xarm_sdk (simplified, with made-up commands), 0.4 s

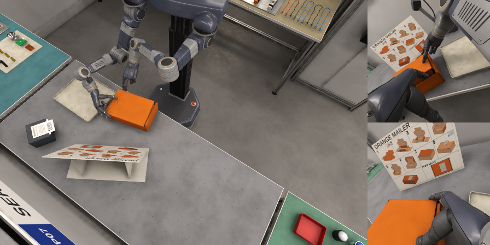R 571 -111 93, -30 78 -54, 93 13 -34, 96, tips 14 -7 123, 24 106 124, 6 107 125, -10 40 66, -21 39 60. L 378 -119 106, 5 -9 -99, -99 -14 -4, 96, tips 15 12 123, 23 -104 125, 6 -111 124, -10 -40 67, -21 -39 59. Base. Camera 955 482 1183, -41 -15 -90, -45 89 5
right.set_servo_cartesian([570.7, -111.4, 92.5, -147.7, -50.3, 71.8])
right.set_gripper_position(850)
right.move_thumb(13.9, -7.1, 122.8)
right.move_index(23.6, 106.0, 124.2)
right.move_middle(6.1, 107.4, 125.2)
right.move_ring(-10.3, 40.3, 66.4)
right.move_little(-21.1, 39.1, 60.1)
left.set_servo_cartesian([378.1, -119.1, 106.4, -178.0, -5.7, -82.1])
left.set_gripper_position(850)
left.move_thumb(15.2, 12.1, 123.1)
left.move_index(23.3, -104.4, 124.7)
left.move_middle(6.3, -110.7, 124.2)
left.move_ring(-10.0, -39.9, 66.5)
left.move_little(-21.1, -38.8, 59.4)
base.move(0.0, 0.0, 0.0)

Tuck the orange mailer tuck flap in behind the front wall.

right.set_servo_cartesian([569.3, -115.2, 92.2, -161.8, -53.5, 82.8])
right.move_thumb(11.1, -6.9, 122.9)
right.move_index(23.9, 105.4, 123.7)
right.move_middle(5.3, 104.0, 126.0)
right.move_ring(-10.4, 40.4, 66.4)
right.move_little(-20.8, 39.0, 60.1)
left.set_servo_cartesian([352.0, -113.4, 139.4, -177.8, -5.8, -82.6])
left.move_thumb(15.3, 11.4, 123.0)
left.move_index(23.3, -106.4, 124.7)
left.move_middle(6.3, -107.2, 124.9)
left.move_ring(-10.1, -39.6, 65.8)
left.move_little(-20.8, -38.8, 59.3)
base.move(0.0, 0.1, 0.0)
